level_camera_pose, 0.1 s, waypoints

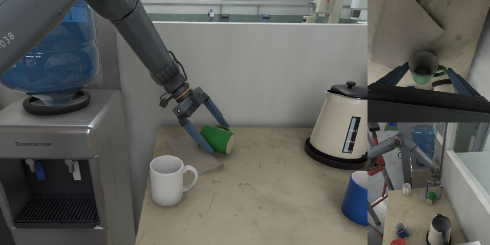R 115 397 742, 63 75 -19, 49 -20 85, 128. Camera 439, 0 42 91, 100 -1 0
R529599435563575481549480585128

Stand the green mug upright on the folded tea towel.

R529599435563575482549480585103
